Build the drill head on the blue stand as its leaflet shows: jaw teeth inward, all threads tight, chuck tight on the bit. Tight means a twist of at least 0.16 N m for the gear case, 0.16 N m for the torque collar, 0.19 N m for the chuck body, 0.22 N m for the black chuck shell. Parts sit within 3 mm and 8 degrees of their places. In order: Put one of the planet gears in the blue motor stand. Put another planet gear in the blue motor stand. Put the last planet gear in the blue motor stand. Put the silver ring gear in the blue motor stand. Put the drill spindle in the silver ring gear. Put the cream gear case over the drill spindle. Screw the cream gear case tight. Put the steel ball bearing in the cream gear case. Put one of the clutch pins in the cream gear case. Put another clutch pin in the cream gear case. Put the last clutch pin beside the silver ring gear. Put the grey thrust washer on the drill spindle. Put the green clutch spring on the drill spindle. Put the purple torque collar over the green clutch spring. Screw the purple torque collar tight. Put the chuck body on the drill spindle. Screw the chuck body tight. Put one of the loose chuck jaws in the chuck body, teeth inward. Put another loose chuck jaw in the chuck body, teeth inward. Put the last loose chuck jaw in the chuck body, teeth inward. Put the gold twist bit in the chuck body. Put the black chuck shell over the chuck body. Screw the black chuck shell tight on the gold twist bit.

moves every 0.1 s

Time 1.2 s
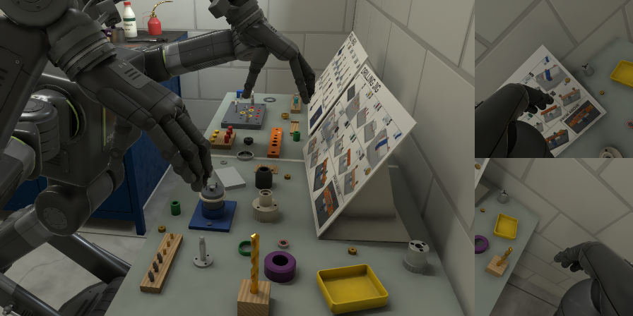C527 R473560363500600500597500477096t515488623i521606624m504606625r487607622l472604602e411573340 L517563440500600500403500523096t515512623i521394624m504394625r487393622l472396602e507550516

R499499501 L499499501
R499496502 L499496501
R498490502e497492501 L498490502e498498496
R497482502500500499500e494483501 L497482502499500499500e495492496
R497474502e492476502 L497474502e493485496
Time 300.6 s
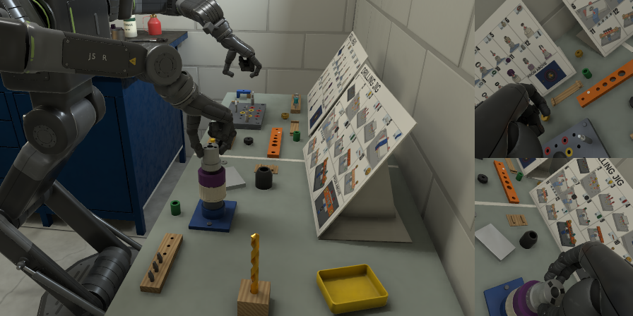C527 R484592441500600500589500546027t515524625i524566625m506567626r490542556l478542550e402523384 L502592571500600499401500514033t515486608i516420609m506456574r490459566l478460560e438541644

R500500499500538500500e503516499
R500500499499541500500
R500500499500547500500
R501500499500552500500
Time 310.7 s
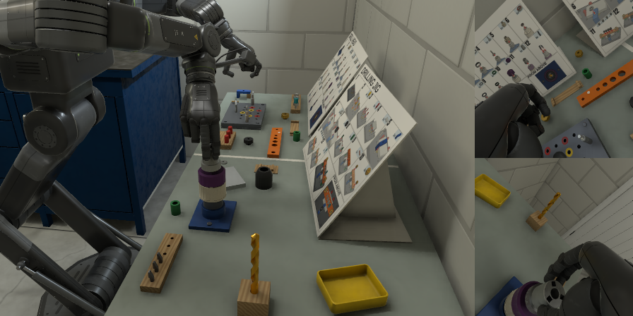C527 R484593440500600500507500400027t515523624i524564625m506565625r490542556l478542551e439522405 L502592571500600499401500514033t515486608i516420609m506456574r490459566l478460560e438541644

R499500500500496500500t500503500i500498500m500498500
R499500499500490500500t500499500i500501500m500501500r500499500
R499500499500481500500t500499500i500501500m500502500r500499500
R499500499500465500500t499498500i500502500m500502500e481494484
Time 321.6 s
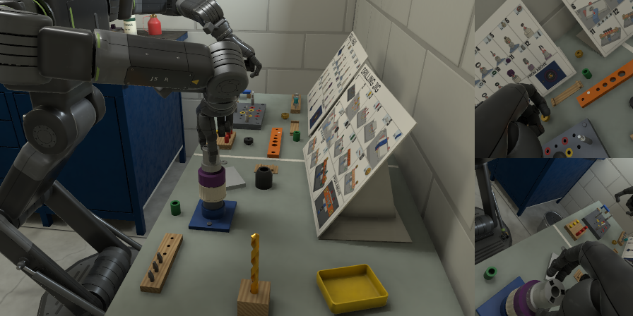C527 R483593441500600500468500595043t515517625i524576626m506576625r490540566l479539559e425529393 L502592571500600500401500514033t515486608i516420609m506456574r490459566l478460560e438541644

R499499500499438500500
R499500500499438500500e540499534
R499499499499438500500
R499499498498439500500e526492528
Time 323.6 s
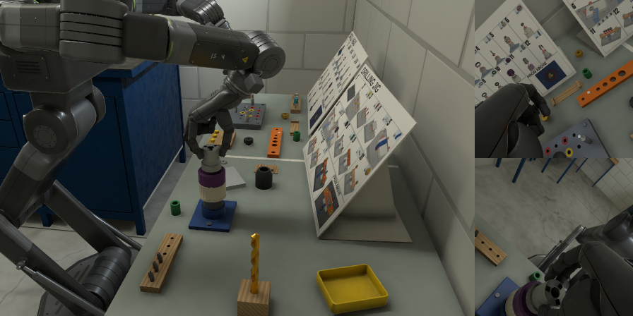C527 R483593441499600500400499499028t515523624i524566625m506567625r490540564l479539558e444527410 L502592571500600499401500514033t515486608i516420609m506456574r490459566l478460560e438541644

R499499500500506499500t501514497i499492498r500500497l501501497
R498499500500513500500m500493498r500500497l501500497
R498499499501524500500
R499499500501533500500r500500497l500500498e488502487
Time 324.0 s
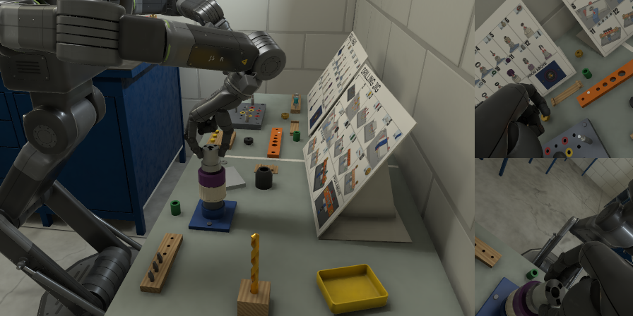C527 R483593441500600500401500515027t514524624i524565626m507567625r490540561l480539554e443528409 L502592571500600499401500514033t515486608i516420609m506456574r490459566l478460560e438541644

R499499500500542500500
R499499500500547500500
R499499500500550500500t503514497r500501498l500501498e472503474
R499499500500547499500
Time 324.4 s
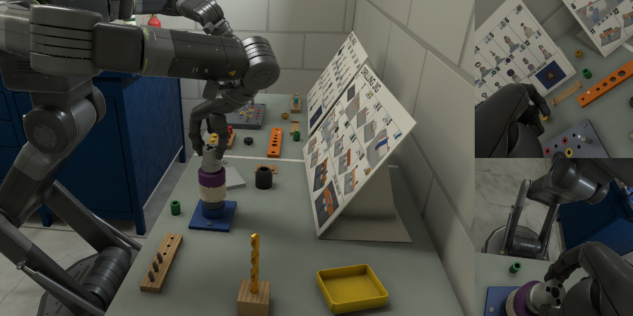C527 R483593441500600500427500568027t514524624i524565625m507568625r490540558l479540553e435529401 L502592571500600499401500514033t515486608i516420609m506456574r490459566l478460560e438541644

R499499500500530500500
R499498500501513499500t504514497r499501499l500501499
R500499500
hold
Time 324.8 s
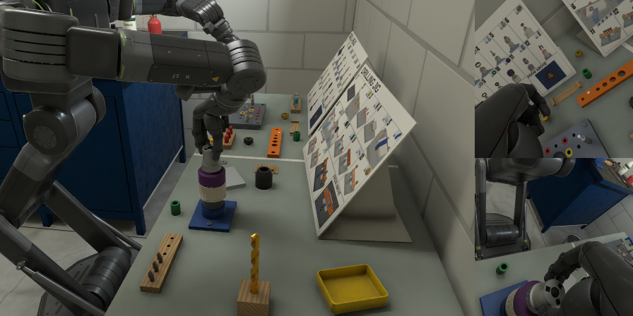C527 R483593441500600500447500585027t515524624i524565626m507567625r490541557l478541551e430530397 L502592571500600499401500514033t515486608i516420609m506456574r490459566l478460560e438541644

Rr500501499l500501500
R499499500500504500500t503522494i498488496m499489496
R499499500500511500500t503526493i498486496m499487495r500501499e493497495
R499499499500517500500t503527492m499486495
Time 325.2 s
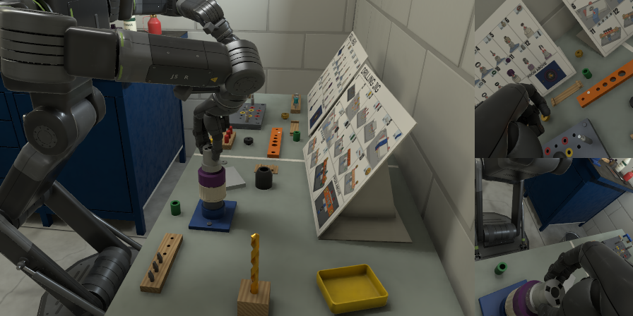C527 R484593441500600500452500588027t516524624i524565625m506567625r490542556l478542551e429529396 L502592571500600499401500514033t515486608i516420609m506456574r490459566l478460560e438541644

R499499499500519500500i498485496m499487495
R499499500500519500500i498485495
R499499500500519500500
R500499500500520500500
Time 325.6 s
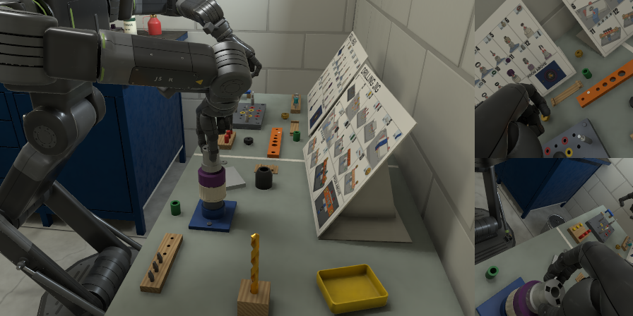C527 R483593441500600500476500597026t515524624i525564626m506567625r490543556l478542551e423529392 L502592571500600499401500514033t515486608i516420609m506456574r490459566l478460560e438541644

R500499500500520500500e486497492
R500499499500520499500
R499499499500519499500
R499499500500519500500t505524493i497487496m500488495
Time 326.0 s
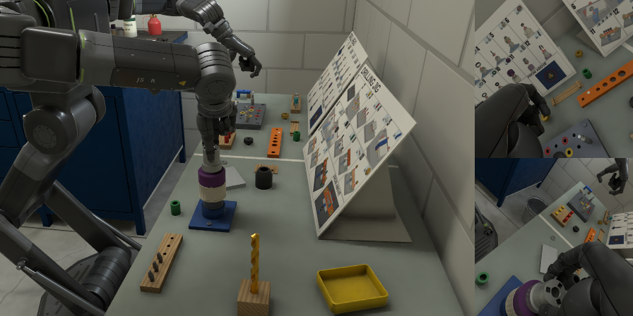C527 R484593441500600500502500600026t513524624i525564625m506567625r490543556l478542551e417528389 L502592571500600499401500514033t515486608i516420609m506456574r490459566l478460560e438541644

R499499500500519500500t507527491i497486495m500487494
R500499500500519500500
R500499499500519500500e486496494
R500499500500520500500
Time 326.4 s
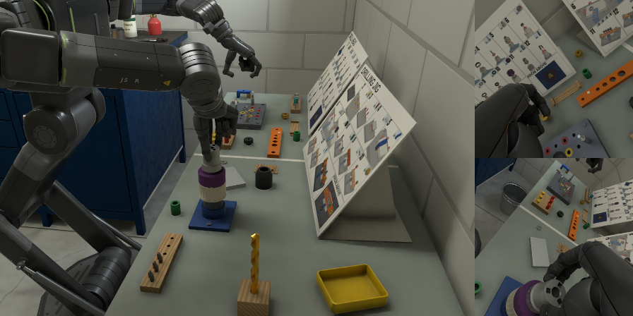C527 R484593441500600500526500597025t512525624i525564625m506567625r490543556l478542551e412528387 L502592571500600499401500514033t515486608i516420609m506456574r490459566l478460560e438541644

R500499500500520499500t510527492m499486495
R500499500500517499500
R500499499500512500500
R500499499500509500500t513527491
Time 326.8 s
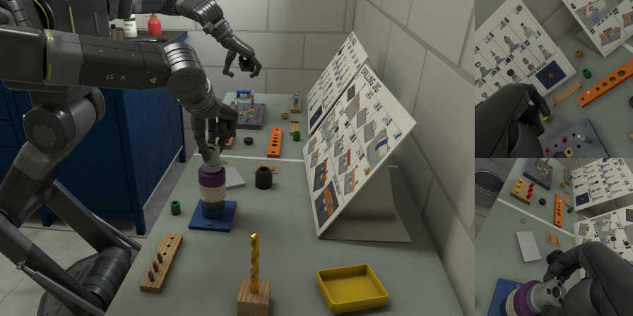C527 R484593441500600500546500589025t511525624i525563625m506567625r490543556l478542551e408527385 L502592571500600499401500514033t515486608i516420609m506456574r490459566l478460560e438541644

R500499500500498500500
hold
hold
hold
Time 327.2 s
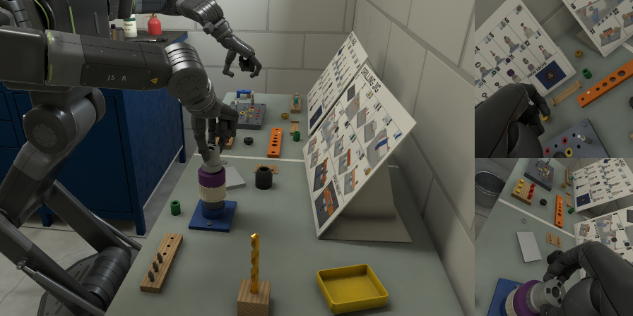C527 R484593441500600500544500590025t512525624i525564625m506567625r490543556l478542551e408527385 L502592571500600500401500514033t515486608i516420609m506456574r490459566l478460560e438541644

Rt513527491i496485495
R499499500500502500500
R499499500500506500500
R499499500500508500500
R500499500500507500500
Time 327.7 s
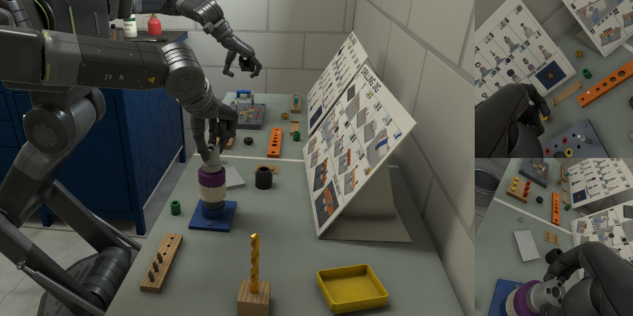C527 R484593441500600500549500587025t513525624i525564625m506567625r490543556l478542551e408527385 L502592571500600499401500514033t515486608i516420609m506456574r490459566l478460560e438541644

Rt514527491
hold
hold
hold
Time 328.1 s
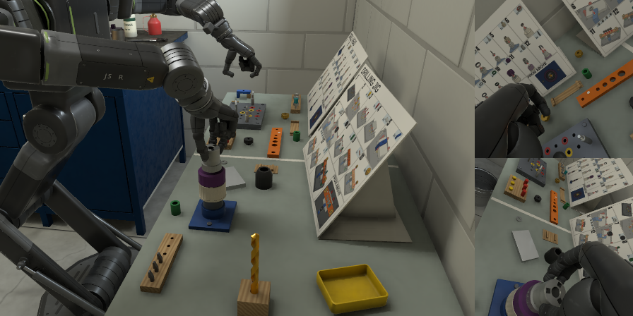C527 R484593441500600500550500587026t514524624i525564625m506567625r490543556l478542551e407527385 L502592571500600500401500514033t515486608i516420609m506456574r490459566l478460560e438541644

Rt511524493i497487496m500488496
Rt505510498i498494498m500495498
Rt500499500i500501500m500501500
Rt500499500i500501500
Rt500499500i500502500m500502500
Rt501499500i500502500m500502500
Rt501496500i500505500m500504500r500500501
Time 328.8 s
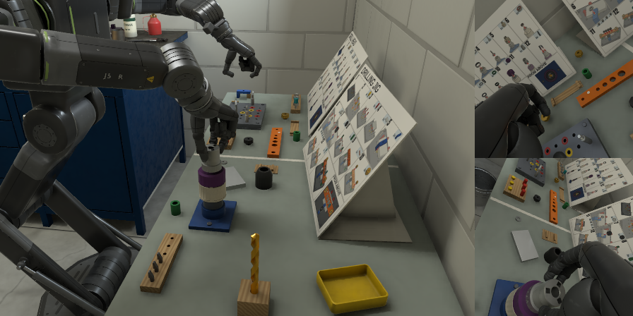C527 R484593441500600500551500586031t513522624i525567626m506569625r490543556l478542551e407527385 L502592571500600499401500514033t515486608i516420609m506456574r490459566l478460560e438541644

Rt501493500i500511500m500508500r500498503l500500503
Rt501495500i499510500m500506500r500498506l501498505
Rt501498500i499505500r500499504l501497504
Rl501498504
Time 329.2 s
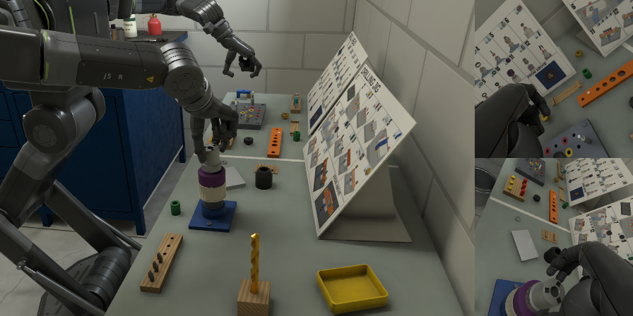C527 R484593441500600500551500586045t514517624i524577626m506576625r490541561l479540555e407527385 L502592571500600500401500514033t515486608i516420609m506456574r490459566l478460560e438541644

Rm501500500r500500502l500500503
hold
Rr500500502l500500502
Rr500500502
Rr500500502
Rr500500502
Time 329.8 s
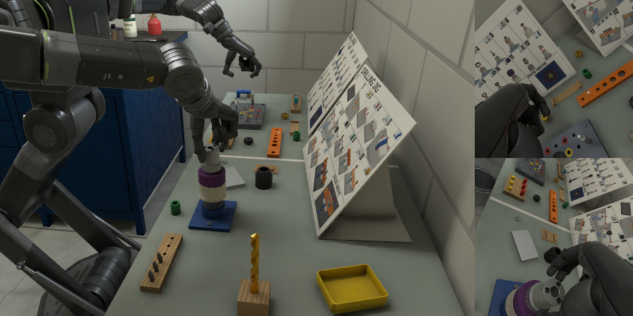C527 R484593441500600500551500586045t515517624i524577626m507576625r490541565l478539559e407527385 L502592571500600500401500514033t515486608i516420609m506456574r490459566l478460560e438541644

hold
R499493500
R498478499500500499500
R495469491500498498500
R486476471500495497500
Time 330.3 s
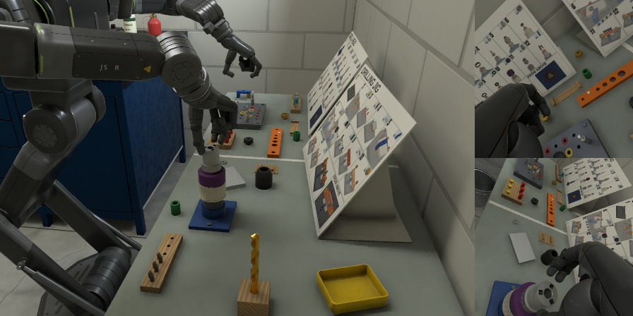C527 R483587440501600500550500587044t515517624i524577626m507576625r490541566l478539559e405526384 L502592571500600499401500514033t515486608i516420609m506456574r490459566l478460560e438541644

R477494453500492496500
R472512443501490495500
R472524442501489494500
R472532442501488494500
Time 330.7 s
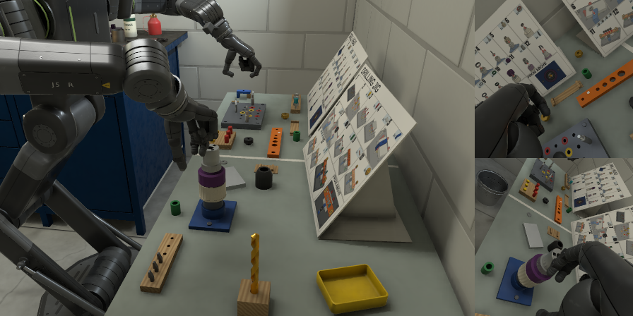C527 R474589421507600501539496592044t515517624i524577626m507576625r490541566l478539559e390531381 L502592571500600499401500514033t515486608i516420609m506456574r490459566l478460560e438541644

R474533443501488493500
R474535445502487493500
R476537448502488493500
R477542451502488494500e503504499
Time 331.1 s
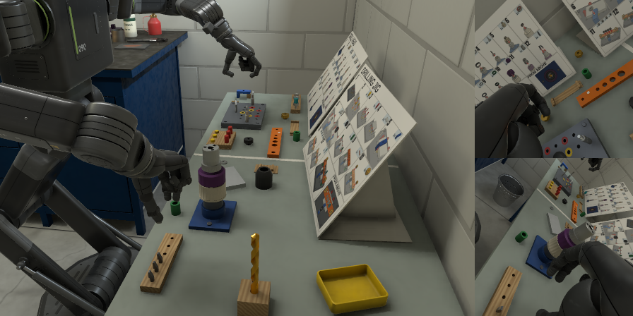C527 R464602400516598506523490597044t515517624i524577626m507576625r490541566l478539559e382534381 L502592571500600499401500514033t515486608i516420609m506456574r490459566l478460560e438541644

R482544460501490495500e513503500
R488541474500493496500
R494532487500496498500
R497518496
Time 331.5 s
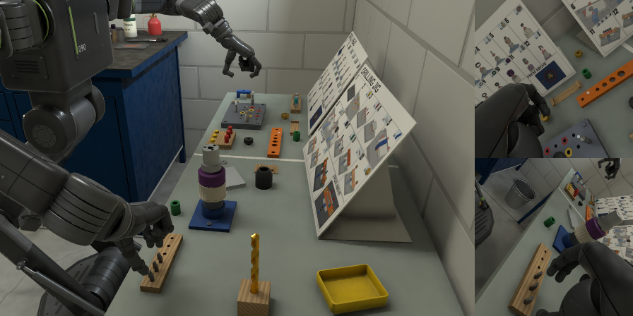C527 R459618388521597510513487598044t515517624i524577626m507576625r490541566l478539559e387536381 L502592570500600500401500514033t515486608i516420609m506456574r490459566l478460560e438541644

hold
hold
hold
hold
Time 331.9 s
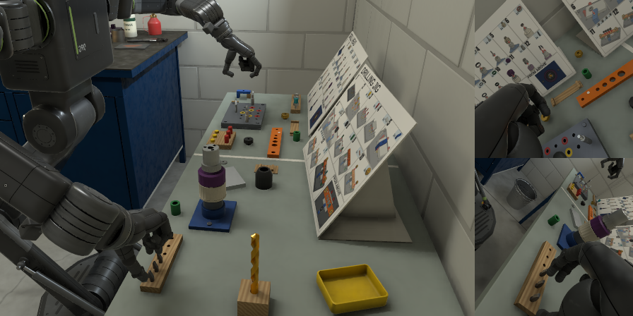C527 R459620388521597510513488598044t515517624i524577626m507576625r490541566l478539559e388536381 L502592571500600500401500514033t515486608i516420609m506456574r490459566l478460560e438541644

hold
R502499501
hold
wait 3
Rt500498500i499503500m499498499
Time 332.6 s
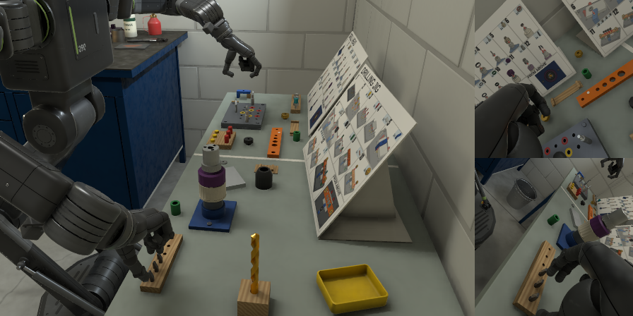C527 R459620388521597510513488598044t515517624i524577626m507576625r490541566l478539559e388537381 L502592571500600500401500514033t515486608i516420609m506456574r490459566l478460560e438541644

Rt500491501i497511501m499484490
R500498501t500480501i495520501m499474475
Rt501478500i493524498m500472458
Rt500480497i496515497m499484464
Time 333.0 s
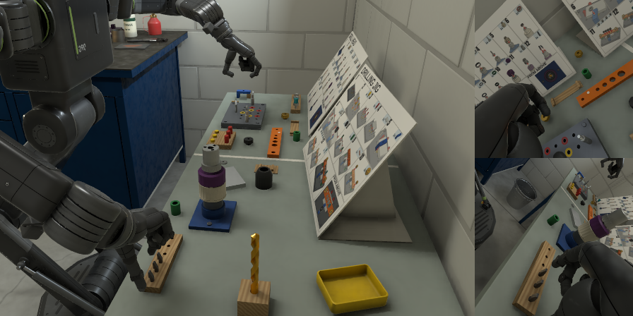C527 R459620388521597510513488598062t515496625i519600626m505546591r490541566l478539559e388536381 L502592571500600500401500514033t515486608i516420609m506456574r490459566l478460560e438541644

Ri497510497m501493476
Ri498504498
Ri498502499m501500495
Rt500506501i498498500m500500498
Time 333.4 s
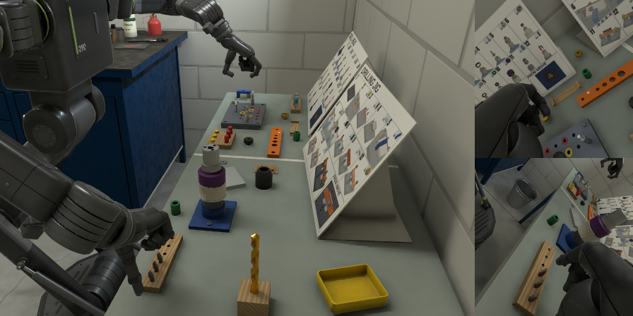C527 R459619388521597510513488598070t515488623i516602625m506544575r490541566l478539559e388536381 L502592571500600500401500514033t515486608i516420609m506456574r490459566l478460560e438541644

Rt500512502i499496501
Rt500516501i499492500
Rt500513501i500491500
Rt500511500i500493499
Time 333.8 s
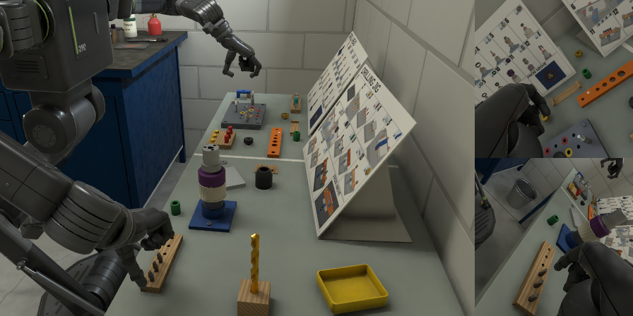C527 R459620388521597510513488598048t515505625i515592626m506544574r490541566l478539559e388536381 L502592571500600500401500514033t515486608i516420609m506456574r490459566l478460560e438541644

Rt500512500i500491500
Rt500512500i500489500
Rt500511500i500489500
Rt500509500i500490500
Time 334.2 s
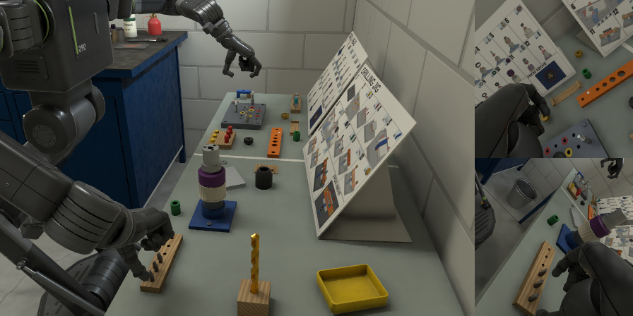C527 R459620388521597510513488598028t515518625i515579626m506544574r490541566l478539559e388536381 L502592571500600500401500514033t515486608i516420609m506456574r490459566l478460560e438541644

Rt500508500i500488500
Rt500509500i500487500
Rt500510500i500486500
Rt500502499i500496499
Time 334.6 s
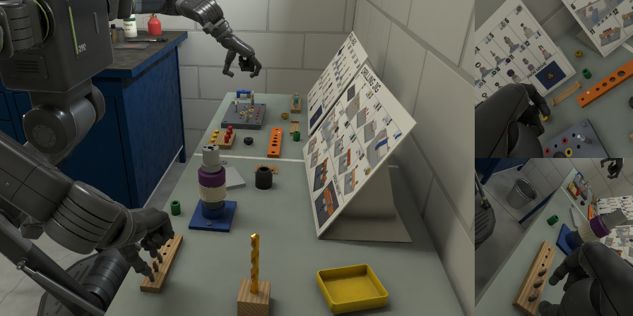C527 R459620388521597510513488598010t515529625i515564626m506543574r490541566l478539559e388536381 L502592571500600500401500514033t515486608i516420609m506456574r490459566l478460560e438541644

Rt501510497i501489497m500500498r500500499l500500499
Rt500503500i500496500m501500500r500500501l500500501
Ri500498501m500500501
Rt500500501i500501501m500500501r500500501
Rt500507498i501492498m500500499r500500499l501500499
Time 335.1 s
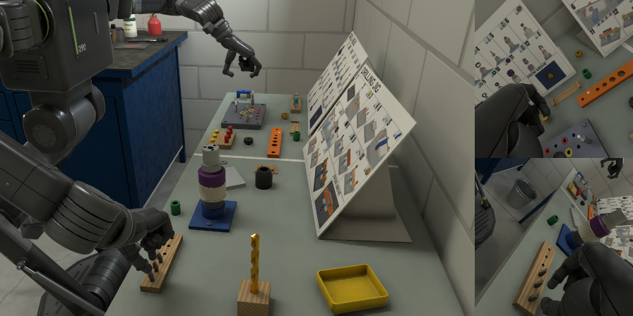C527 R459620388521597510513488598004t515533624i516560626m506544575r490541566l478539560e388536381 L502592571500600500401500514033t515486608i516420609m506456574r490459566l478460560e438541644

Rt500501500i500499500m500500499r500499500l501500500
Ri500502500
Rm500500501
hold
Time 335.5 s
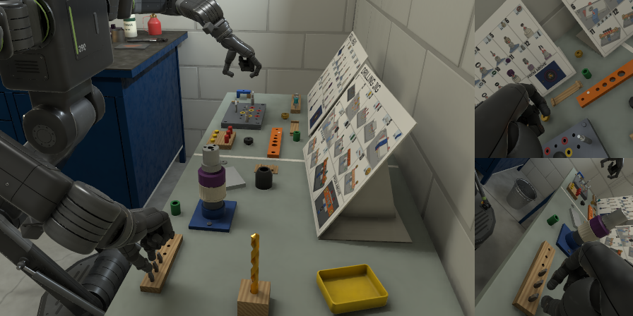C527 R459620388521597510513488598002t515534624i516559625m506544574r490540566l479539560e388536381 L502592571500600500401500514033t515486608i516420609m506456574r490459566l478460560e438541644

Rr500501500
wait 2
R499500500
R498500500
R497501500
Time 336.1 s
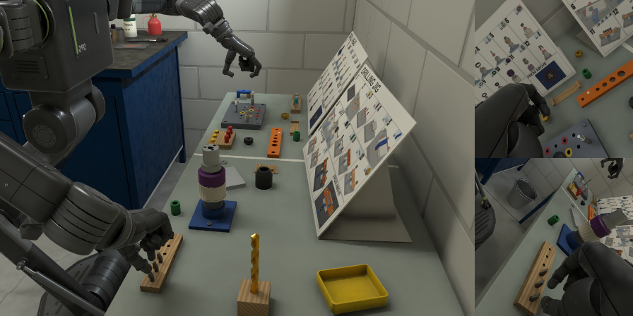C527 R459620388521597510513488598003t515534624i516560625m507544575r490540566l479539560e388537381 L502592571500600500401500514033t515486608i516420609m506456574r490459566l478460560e438541644

R498502500
R499505500
R500507500
R500511501
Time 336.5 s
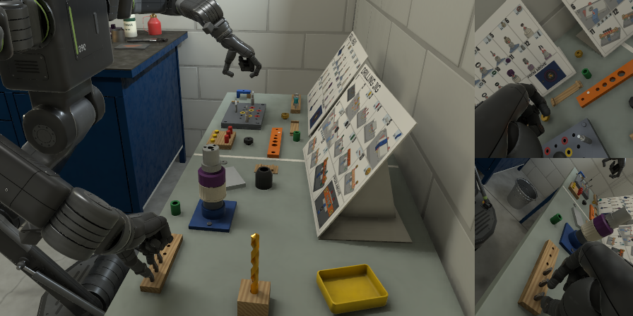C527 R458622388521597510513488598003t515534624i516560625m507544575r490540566l479539560e389537381 L502592571500600500401500514033t515486608i516420609m506456574r490459566l478460560e438541644

R500514501
R500512501
hold
hold
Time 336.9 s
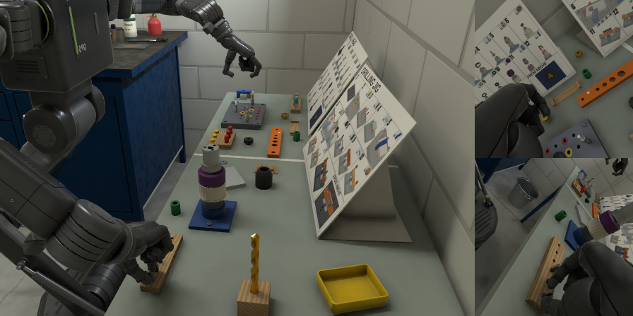C527 R458626388521597510513488598003t515534624i516560625m507544575r490540566l479539560e391538381 L502592571500600500401500514033t515486608i516420609m506456574r490459566l478460560e438541644

hold
Rt500505500i500497500
hold
Rt500505500i500496500
Rt500505500i500496500
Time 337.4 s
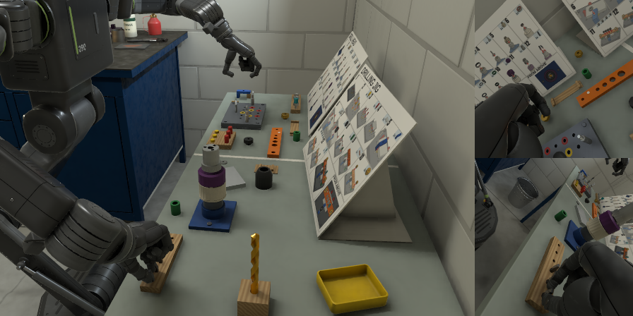C527 R458626388521597510513488598000t515538625i516558625m507544575r490540566l479539560e391538381 L502592571500600500401500514033t515486608i516420609m506456574r490459566l478460560e438541644

Rt500501500i500499500
Rt501505498i501496498m500500499r500500499l500500499
Rt501507497i501494497m500500497r500500497l500500497
Ri501494498
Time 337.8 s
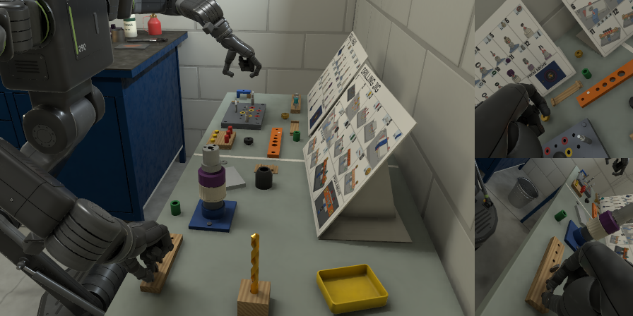C527 R458626388521597510513488598000t515539624i516556625m507544573r490540565l479539559e391538381 L502592571500600500401500514033t515486608i516420609m506456574r490459566l478460560e438541644

Rt500507498i501494499m500500497r500500497
Rm500500497r500500497l500500498
Ri501493498m500500497r500500497l501500498
Rt501507498m500500497r500500497l501501498
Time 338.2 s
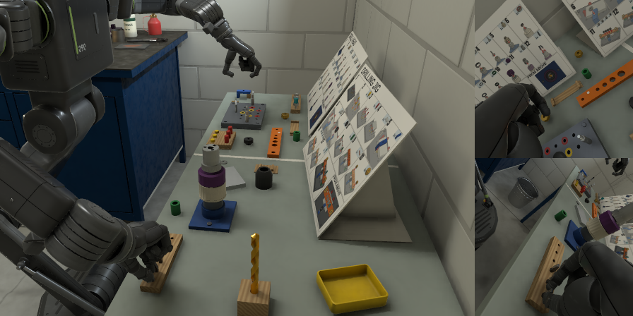C527 R458626388521597510513488598000t515539624i516556626m507544570r490540561l479540556e391538381 L502592571500600500401500514033t515486608i516420609m506456574r490459566l478460560e438541644

Rm500500497r500500497l500501498
hold
R500489501500501500500m500500497r500501498l500500498
R501476502500502500500
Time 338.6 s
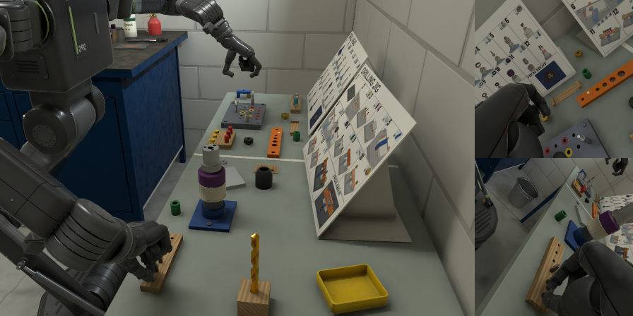C527 R458625388521597510513488598000t515539624i516556625m507544566r490540559l479540554e390538381 L502592571500600500401500514033t515486608i516420609m506456574r490459566l478460560e438541644

R504462508500507500500
R507454517500513500500m500501499r499501499l500501499
R512451528500519500500
R517452537500523500500
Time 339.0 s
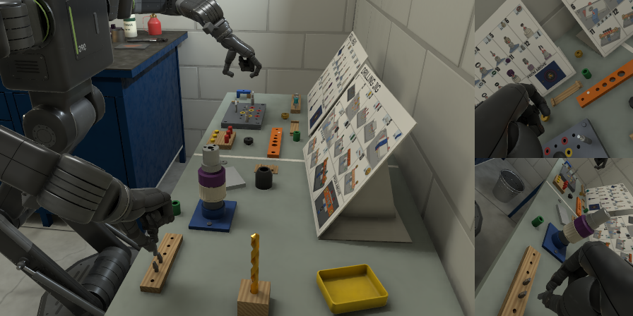C527 R461610393522597506527488595000t515539624i516556625m507545565r490542557l478541552e379535381 L502592571500600500401500514033t515486608i516420609m506456574r490459566l478460560e438541644

R522455545500526500500 L500500501
R524459548500527500500
R523464548501527500500
R522468545501526500500
